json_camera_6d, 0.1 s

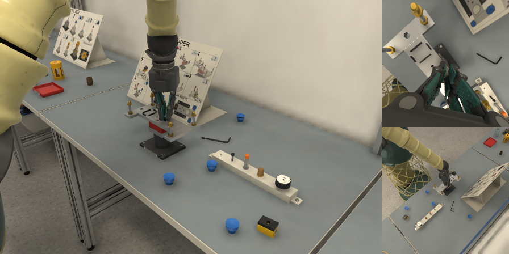R -77 -46 1010, 0 84 55, 99 9 -14, 9. Camera 576, -1 -87 -48
{"arm": {"position": [-0.077, -0.046, 1.010], "rotation": [0.165, -0.541, 0.824, 0.986, 0.088, -0.140], "gripper": 0.009}}

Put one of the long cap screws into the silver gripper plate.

{"arm": {"position": [-0.070, -0.044, 1.006], "rotation": [0.594, -0.451, 0.666, 0.803, 0.287, -0.522], "gripper": 0.000}}
